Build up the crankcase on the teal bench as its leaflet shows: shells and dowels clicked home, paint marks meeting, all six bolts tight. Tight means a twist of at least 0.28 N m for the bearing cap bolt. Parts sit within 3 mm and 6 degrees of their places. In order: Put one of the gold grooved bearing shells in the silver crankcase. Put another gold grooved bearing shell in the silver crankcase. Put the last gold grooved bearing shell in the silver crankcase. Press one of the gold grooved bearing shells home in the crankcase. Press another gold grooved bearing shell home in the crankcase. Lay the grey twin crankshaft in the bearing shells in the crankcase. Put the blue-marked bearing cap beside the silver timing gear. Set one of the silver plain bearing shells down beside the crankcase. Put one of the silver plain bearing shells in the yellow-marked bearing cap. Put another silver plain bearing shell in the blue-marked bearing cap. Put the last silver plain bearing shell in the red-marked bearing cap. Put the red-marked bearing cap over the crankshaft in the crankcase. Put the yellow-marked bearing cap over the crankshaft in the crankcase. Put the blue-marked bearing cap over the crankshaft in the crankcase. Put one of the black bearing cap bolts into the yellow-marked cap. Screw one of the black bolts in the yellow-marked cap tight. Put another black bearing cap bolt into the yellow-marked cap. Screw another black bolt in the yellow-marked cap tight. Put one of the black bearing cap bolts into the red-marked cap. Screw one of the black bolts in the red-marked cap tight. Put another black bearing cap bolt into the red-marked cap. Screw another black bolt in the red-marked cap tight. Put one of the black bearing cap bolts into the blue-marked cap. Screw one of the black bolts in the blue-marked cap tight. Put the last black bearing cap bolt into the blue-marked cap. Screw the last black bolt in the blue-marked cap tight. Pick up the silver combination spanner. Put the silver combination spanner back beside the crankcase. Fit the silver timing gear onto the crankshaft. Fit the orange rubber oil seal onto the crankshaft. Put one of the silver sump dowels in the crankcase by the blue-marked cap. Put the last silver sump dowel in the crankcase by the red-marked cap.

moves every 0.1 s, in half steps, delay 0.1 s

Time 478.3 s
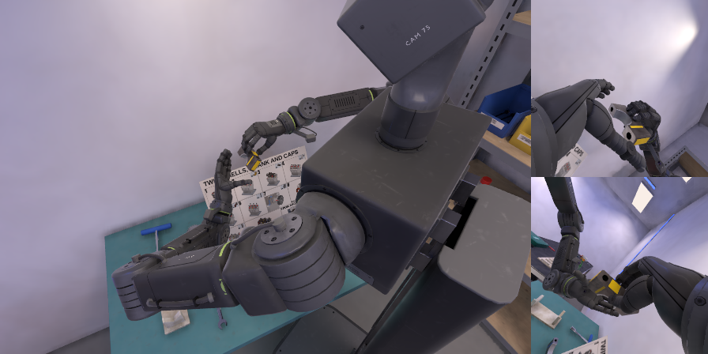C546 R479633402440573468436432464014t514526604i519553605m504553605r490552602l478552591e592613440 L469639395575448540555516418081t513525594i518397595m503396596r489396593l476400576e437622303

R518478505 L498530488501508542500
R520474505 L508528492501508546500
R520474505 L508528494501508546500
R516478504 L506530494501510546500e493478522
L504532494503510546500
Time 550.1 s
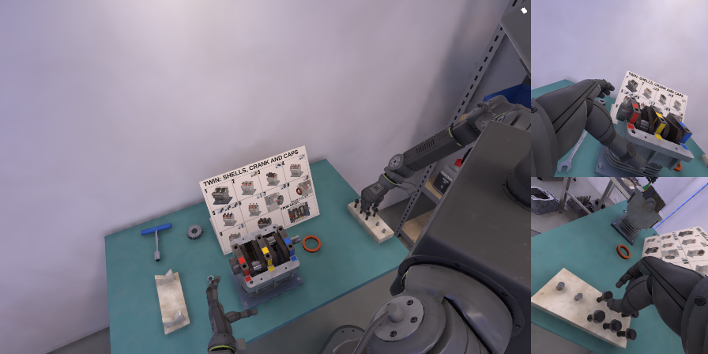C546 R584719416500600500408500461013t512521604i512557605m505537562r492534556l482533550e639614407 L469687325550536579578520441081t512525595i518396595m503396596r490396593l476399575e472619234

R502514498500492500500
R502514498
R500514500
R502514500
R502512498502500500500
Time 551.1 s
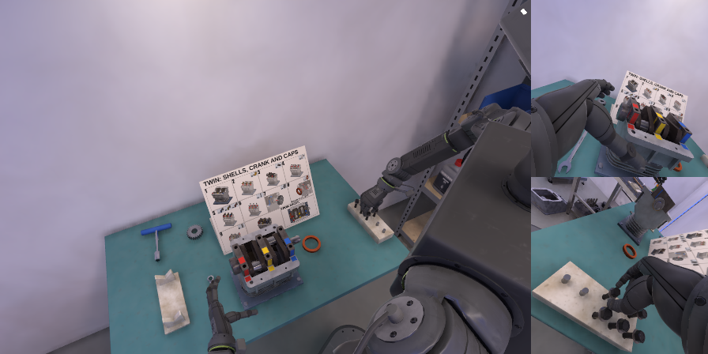C546 R585724416500600500410500457013t512521604i512557605m505537562r492534556l482533550e637619406 L469687324550536579578520441081t512525595i518396595m503396596r490396593l476399575e472619234

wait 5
Rt500502500i500497500
Rt500505500i501494500
Ri501494500
Rt500505500i501494500
Rt500504500i500495500
Rt500505500i500499500
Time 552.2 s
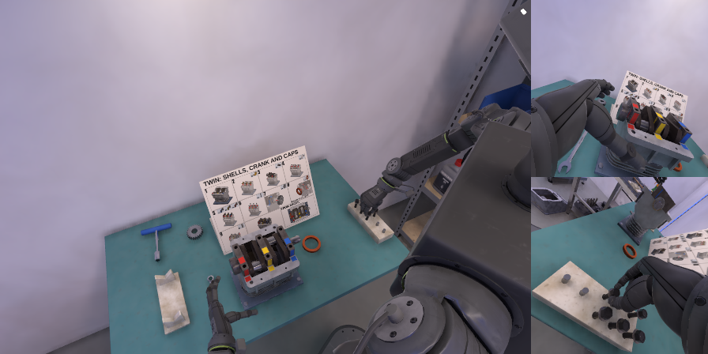C546 R585724416500600500410500457006t513526605i513551606m505537562r492534556l482533550e637619406 L469687325550536579578520441081t512525595i518396595m503396596r490396593l476399575e472619234

Rt501505499i501494498r500500499l500500499
Rt501510497i502488496m500500498r500500498l500500498
Rt501513495i502484494m500500497r500500497
Rt501514495l501500498
Rt501516495i503484494m500500497r500500498l501500498
Rr500500498l501500498
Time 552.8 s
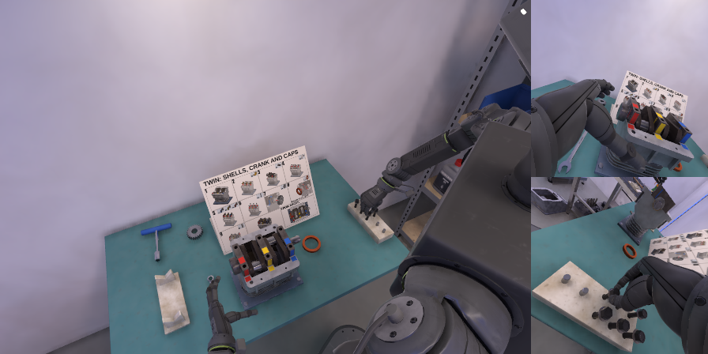C546 R585724416500600500410500457003t513528604i513549605m505537560r492534553l482533548e637619406 L469687325550536579578520441081t512525595i518396595m503396596r490396593l476399575e472619234

Rm500500497r500500498l500500498
hold
Rt502514495i502485494m500500497r500500498l500500498
Rt502513496i502486495r500500498
Rt502512496i501487495m500500498r500500498l500501498
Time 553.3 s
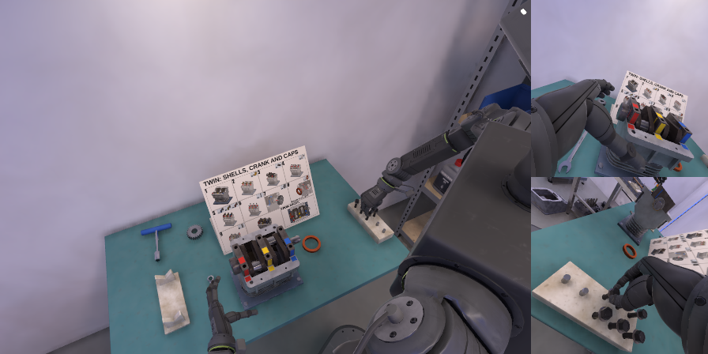C546 R585724416500600500410500457002t512528605i514549606m505537556r492533550l482533545e637619406 L469687324550536579578520441081t512525595i518396595m503396596r490396593l476399575e472619234

Rm500500498r500501498
Rm500501498
hold
R502498498
R502492498r499501499l500501499
R502488498
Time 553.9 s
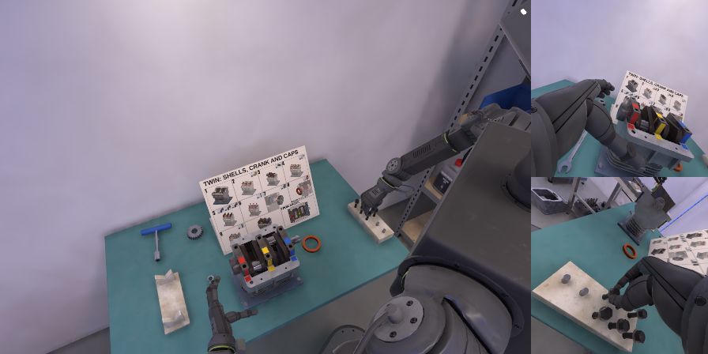C546 R585724416500600500410500457003t513528605i513549606m505538553r492534548l482534544e637619406 L469687324550536579578520441081t512525595i518396595m503396596r490396593l476399575e472619234

R502486498
R500484498
R500484498
R500484500
R502484500
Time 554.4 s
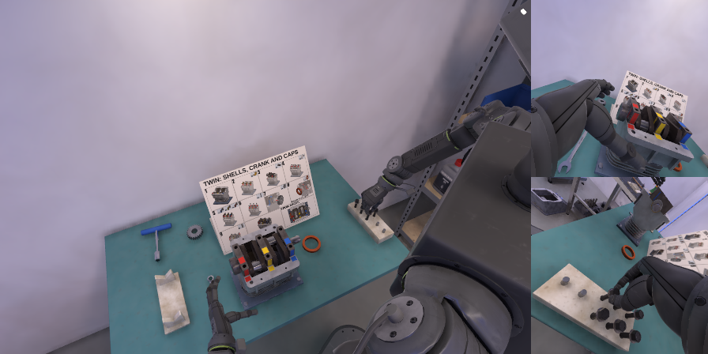C546 R585722416500600500410500457003t513527605i513549606m505538553r491535547l482535543e638616406 L469687325550536579578520441081t512525595i518396595m503396596r490396593l476399575e472619234

R502482500
R502482498t502514495r500501500
R500484498
R500484498
R500484498i503485494
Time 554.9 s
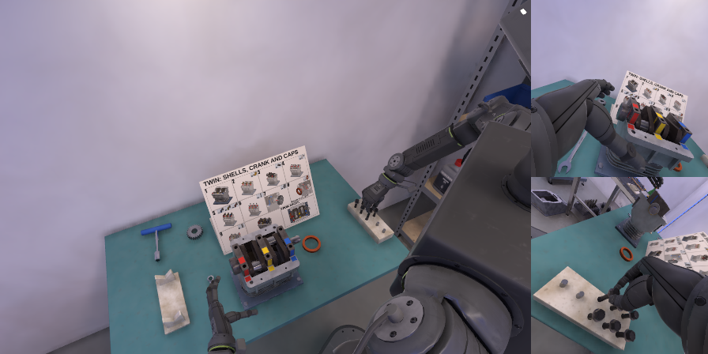C546 R585719416500600500410500457003t513528604i513549606m505538553r491536547l482535543e640614407 L469687325550536579578520441081t512525595i518396595m503396596r490396593l476399575e472619234

R500484498t502515495
R502484500
R502484500i502485494
R502482498
R502484498
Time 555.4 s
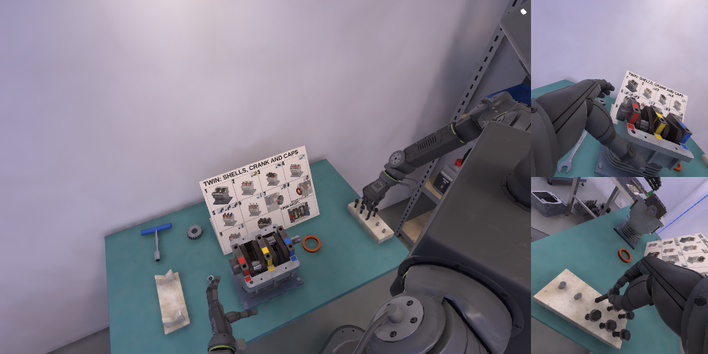C546 R585716416500600500410500457003t513528604i515549606m505538553r491536547l482535543e641611407 L469687325550536579578520441081t512525595i518396595m503396596r490396593l476399575e472619234

R502484498
R500484498
R500482498
R502484498
R502484498
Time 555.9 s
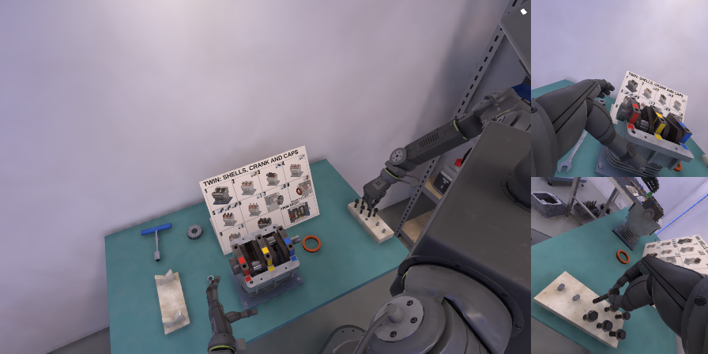C546 R585712416500600500410500457003t513528604i515549606m505538553r491536547l482535543e642608408 L469687325550536579578520441081t512525595i518396595m503396596r490396593l476399575e472619234

R502484498
R502482500
R500482498
R500484498
R500484498t503516495
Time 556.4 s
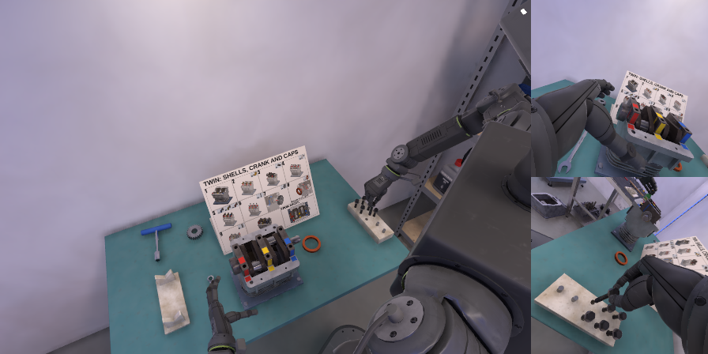C546 R585709416500600500410500457003t513528604i515549606m505538553r491536547l482535543e643606408 L469687325550536579578520441081t512525595i518396595m503396596r490396593l476399575e472619234

R500484500
R500482500
R502486498
R502490498
Rt503514495
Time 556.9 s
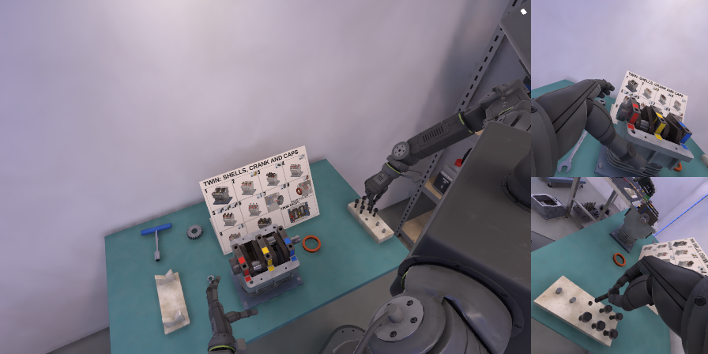C546 R585706416500600500410500457003t513528605i515549606m505538553r491536547l482535543e644603408 L469687325550536579578520441081t512525595i518396595m503396596r490396593l476399575e472619234

hold
Ri501486495
hold
hold
hold
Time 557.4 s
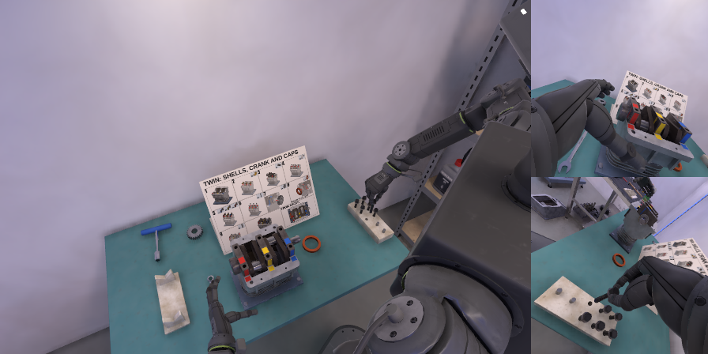C546 R585705416500600500410500457003t514528604i515549606m505538553r491536547l482535543e644603408 L469687325550536579578520441081t512525595i518396595m503396596r490396593l476399575e472619234

hold
hold
Rt502512496
R500498498i501486495
R494488494
R482474487t501512496i500487495
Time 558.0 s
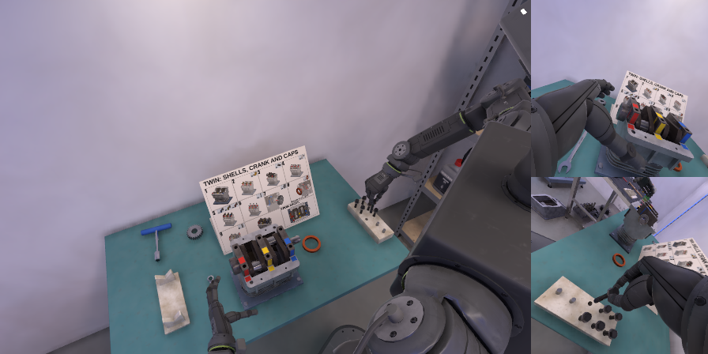C546 R585705416500600500410500457003t515528604i515549606m505538553r491536547l482535543e644603408 L469687325550536579578520441081t512525595i518396595m503396596r490396593l476399575e472619234

R467454475500498500500
R451434463
R441420458
R435414456500498502500
R433412454
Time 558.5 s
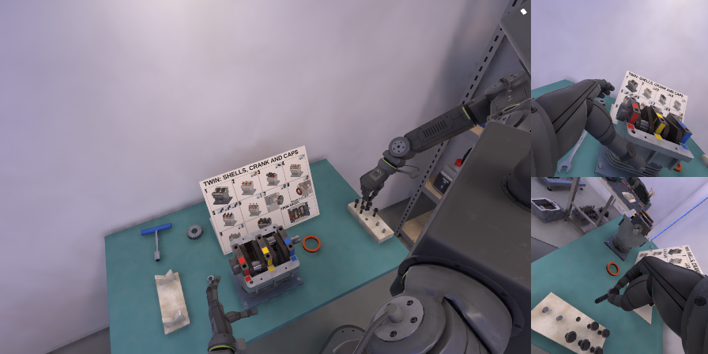C546 R577696411501600500410501456003t515528604i513549606m505538553r491536547l482535543e645598409 L469687325550536579578520441081t512525595i518396595m503396596r490396593l476399575e472619234

R435414452
R430418450498498500500
R426424448
R420432442498498500500
R414440441500498502500t499512496
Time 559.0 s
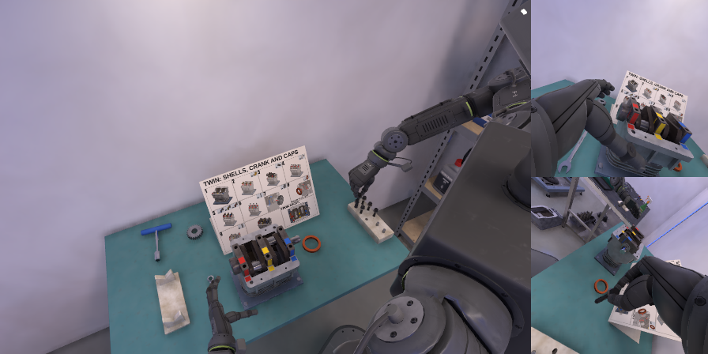C546 R563679401500600500411500454003t515528604i513549606m505538553r491536547l482535543e644595410 L469687324550536579578520441081t512525595i518396595m503396596r490396593l476399575e472619234

R410452435500498502500e447542522
R408460433500498502500
R408468431
R408472431500498500500
R408472431
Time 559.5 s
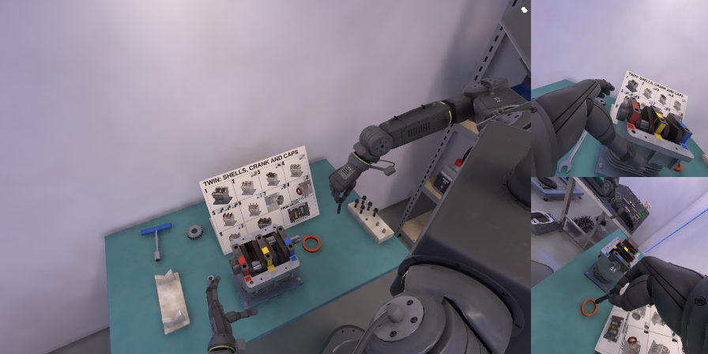C546 R543669387500600500412500453003t514528604i513549606m505538553r491536547l482535543e634604414 L469687324550536579578520441081t512525595i518396595m503396596r490396593l476399575e472619234

R408470431500498502500
R406472433500498502500
R404476433
R402482435
R400488437500498502500
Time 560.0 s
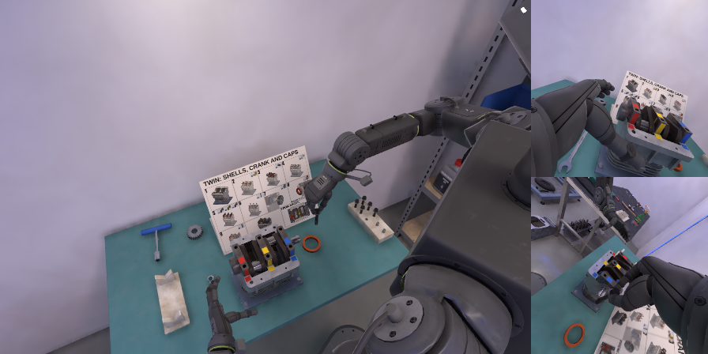C546 R525664375500600500412500452003t513528604i513549606m505538553r491536547l482535543e613616415 L469687324550536579578520441081t512525595i518396595m503396596r490396593l476399575e472618234

R400494437e377534480
R400500439
R400504441
R400508443
R409516451
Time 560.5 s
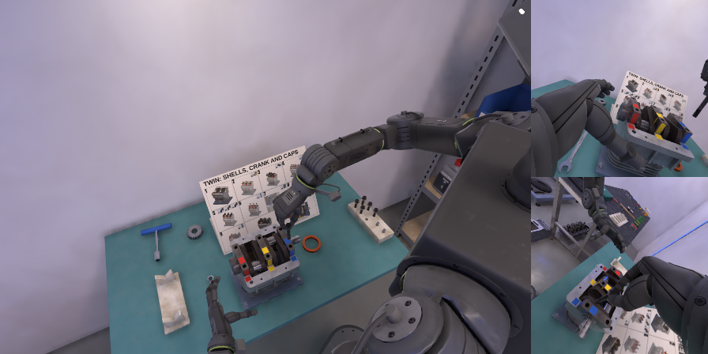C546 R501663361500600500413500451003t513528604i513549606m505538553r491536547l482535543e588624411 L468687324550536579578520441081t512525595i518396595m503396596r490396593l476399575e472619234

R425524458
R451532471
R478534485
R496528496
R502516500
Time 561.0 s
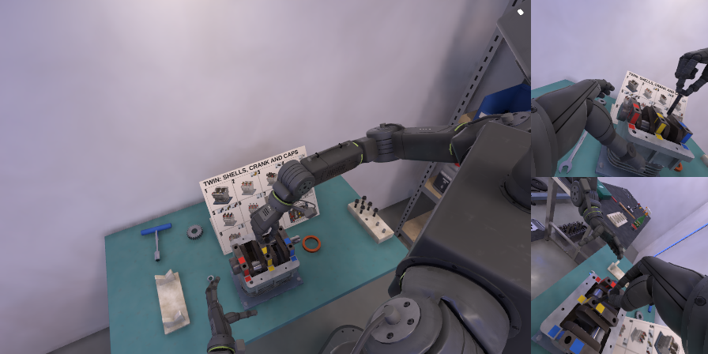C546 R488669354500600500413500451003t513528604i513549606m505538553r491536547l482535543e573628403 L468687324550535579578520441081t512525595i518396595m503396596r490396593l476399575e472619234

hold
R502502500500500500500
hold
hold
hold
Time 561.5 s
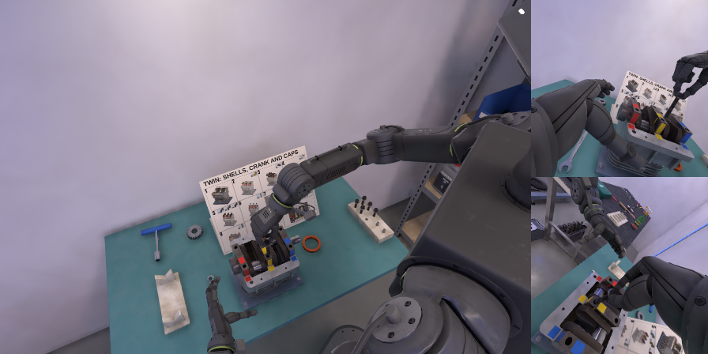C546 R488671354500600500413500451003t513528604i513549606m505538553r491536547l482535543e573629402 L468687324550535579578520441081t512525595i518396595m503396596r490396593l476399575e473619234

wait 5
R502500500t499512496i502486495
R502504500
R502506500
R500508500
R500506500
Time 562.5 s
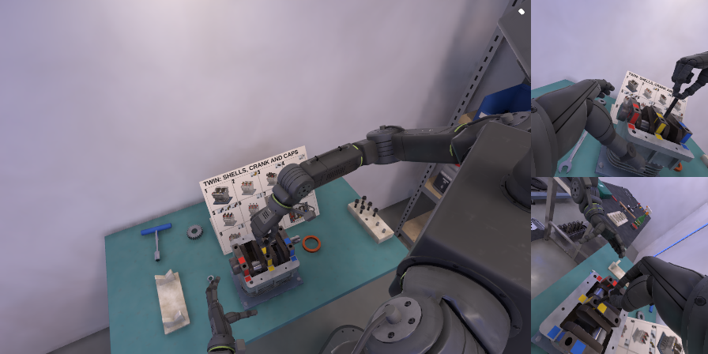C546 R488671354500600500413500451003t511528604i513549606m505538553r491536547l482535543e573629402 L468687324550535579578520441081t512525595i518396595m503396596r490396593l476399575e473619234

R502506500t502511497
hold
hold
Ri502488495
Rt503512497i502489496
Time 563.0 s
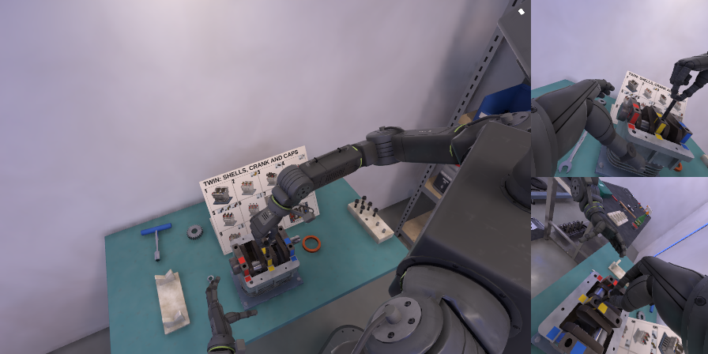C546 R488672354500600500413500451003t511527605i513548606m505538553r491536547l482535543e573630402 L468687324550535579578520441081t512525595i518396595m503396596r490396593l476399575e473619234

Rt503511497
Rt503513496
hold
hold
R504498502
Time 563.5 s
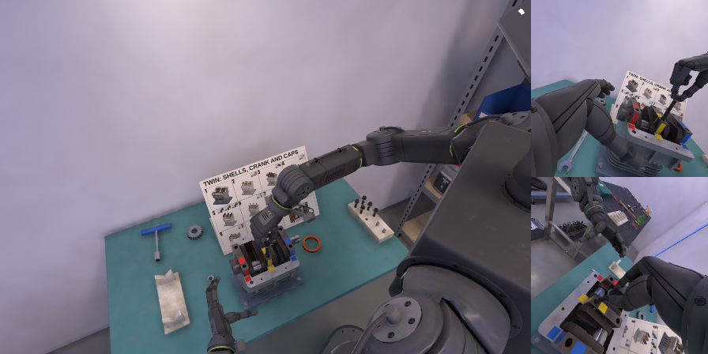C546 R488672354500600500413500451003t512527605i513548606m505538553r491536547l482535543e573630402 L468687324550535579578520441081t512525595i518396595m503396596r490396593l476399575e473619234

hold
Rt502512497
hold
hold
Rt501511496
Rt501510497i501490497
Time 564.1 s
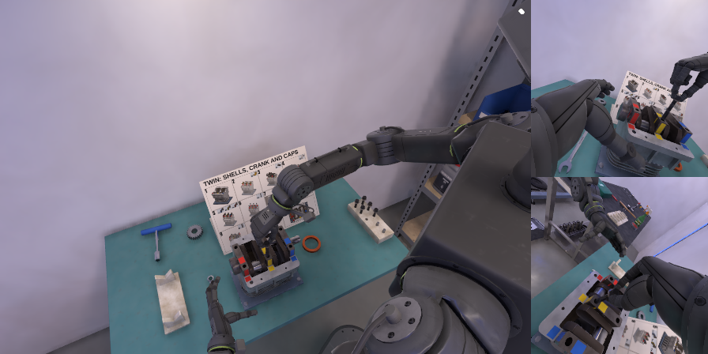C546 R488672354500600500413500451003t513527605i513548606m505538553r491536547l482535543e573630402 L468687324550535579578520441081t512525595i518396595m503396596r490396593l476399575e473619234

R504498500t501509497i501491497
Rt502510497
hold
Rt501510497
Ri502490496
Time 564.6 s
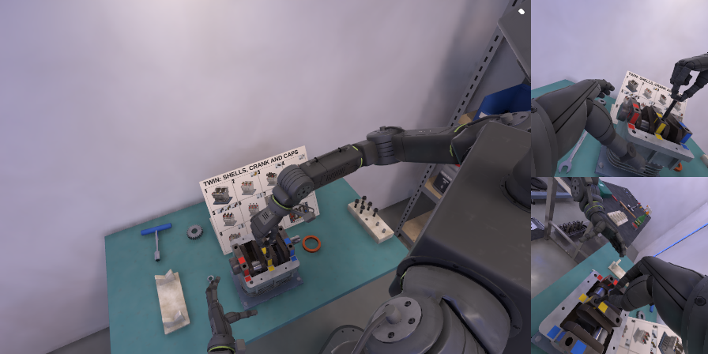C546 R488672354500600500413500451003t513527605i513549606m505538553r491536547l482535543e573630402 L468687324550535579578520441081t512525595i518396595m503396596r490396593l476399575e473619234

R504500498
Rt501511497i502489496
R504500498t501514495i502487495
R504502498t502516495i502485494
R504504500
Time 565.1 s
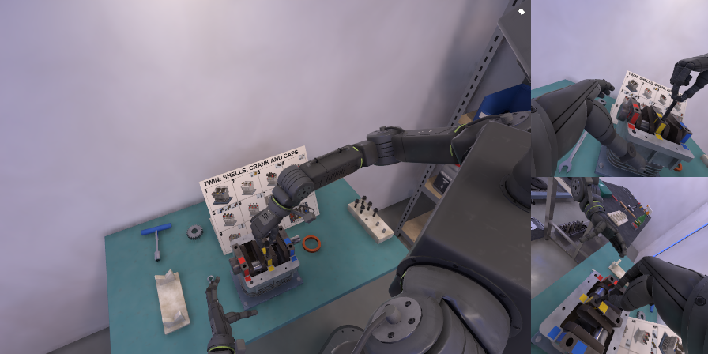C546 R488673354500600500413500451003t512528604i513549605m505538553r491536547l482535543e573630402 L468687324550535579578520441081t512525595i518396595m503396596r490396593l476399575e472619234

R504506500
R504506500
R504508500
R504510500
R504512502
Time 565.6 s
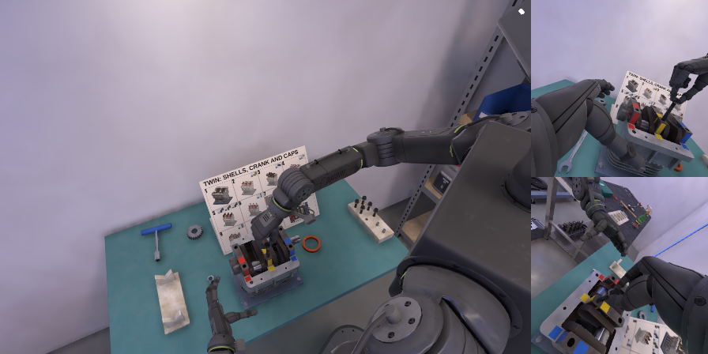C546 R488674353500600500413500451003t512528605i513549605m505538553r491536547l482535543e574630401 L468687324550535579578520441081t512525595i518396595m503396596r490396593l476399575e473619234

R504512502
R502512502t502514495
R502512502
R504514500
R504514500
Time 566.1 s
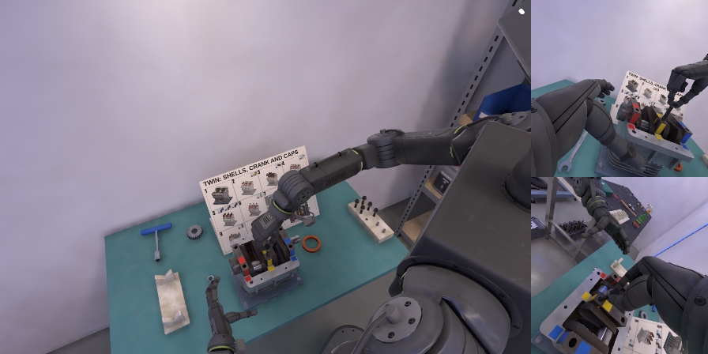C546 R488677354500600500413500451003t513528604i513549605m505538553r491536547l482535543e574631401 L468687324550535579578520441081t512525595i518396595m503396596r490396593l476399575e473619234

R504514500t502515495
R504512502
R504512502
R504512502
R502512500
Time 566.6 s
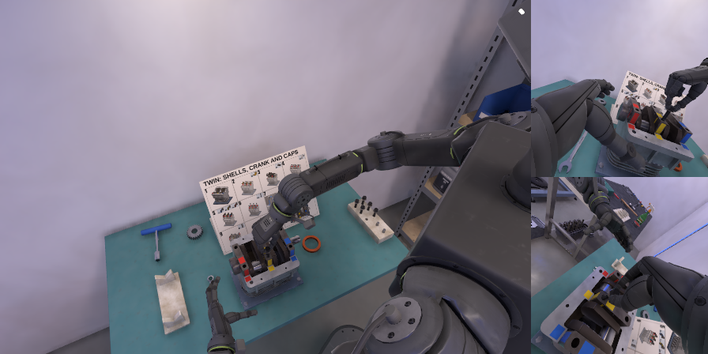C546 R489680354500600500413500451003t513528604i513549605m505538553r491536547l482535543e575632400 L468687324550535579578520441081t512525595i518396595m503396596r490396593l476399575e473619234

R502512500
R504512500
R504512500
R504514500
R502514500
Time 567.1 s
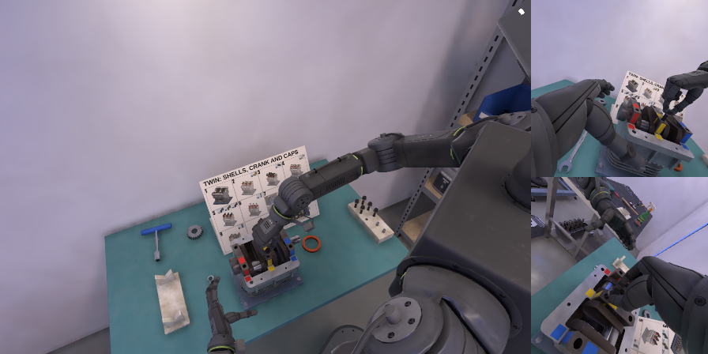C546 R489683354500600500413500451003t513528604i513549605m505538553r491536547l482535543e575633399 L468687324550535579578520441081t512525595i518396595m503396596r490396593l476399575e472619234

R502514500
R504512500
R504512500
R504510500
R502508500
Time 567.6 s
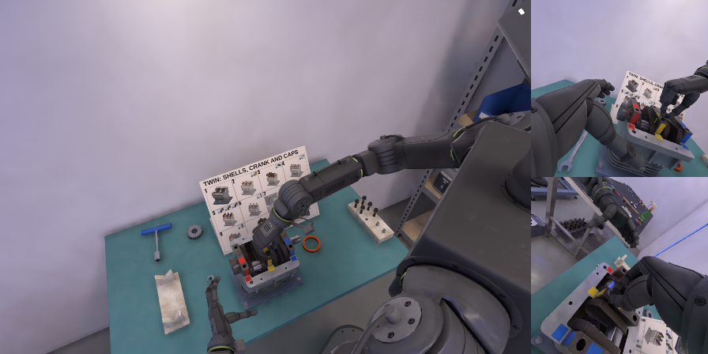C546 R489686354500600500413500451003t513528604i513549606m505538553r491536547l482535543e575634399 L468687324550535579578520441081t512525595i518396595m503396596r490396593l476399575e472619234

hold
R504496500
hold
hold
hold
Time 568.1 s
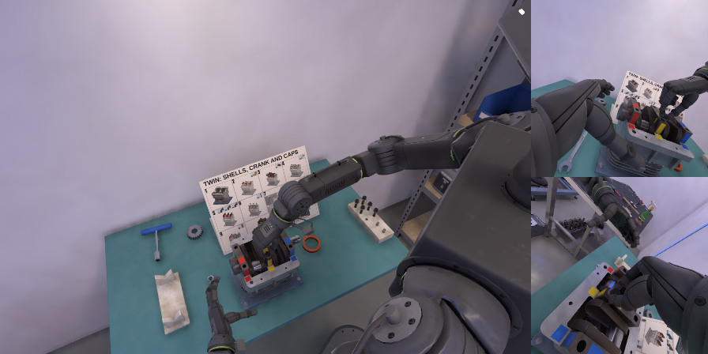C546 R488686354500600500413500451003t513528604i513549606m505538553r491536547l482535543e575635398 L468687324550535579578520441081t512525595i518396595m503396596r490396593l476399575e472619234

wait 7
Rt501506498i501494498m500500501r500500501l500500501
Rt500497500i500503500m500500502
Rt499495500i501505500r500499502l500499502
Rt496497500i504503500m500500502
Rt492500500i507500500r500500502
Rt490504500i509496500m500500502l501500501
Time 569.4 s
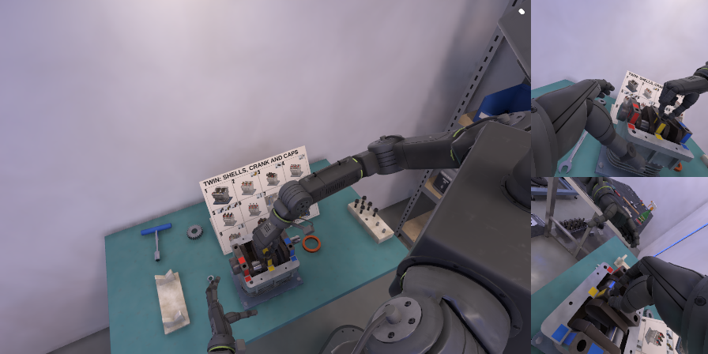C546 R489686354500600500413500451009t511524604i515553606m505538555r492535549l482534545e575635398 L468687324550535579578520441081t512525595i518396595m503396596r490396593l476399575e473619234

Rt493506500i507494500
Rt498507500i502493499r500500501l501500501
Rt505509499i497491498m500500501l500500501
Rt508510498i494490497r500499501
Rt509506499i495493498
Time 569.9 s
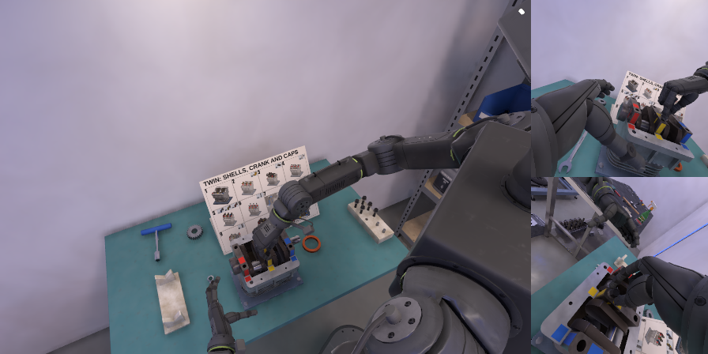C546 R489686354500600500413500451000t503530605i523547605m505538557r492535551l482534546e575635398 L468687324550535579578520441081t512525595i518396595m503396596r490396593l476399575e472619234

hold
Rt509506499m500500501
Ri497492497l500500501
Rt509508497i497492496r500500501
Ri497491496
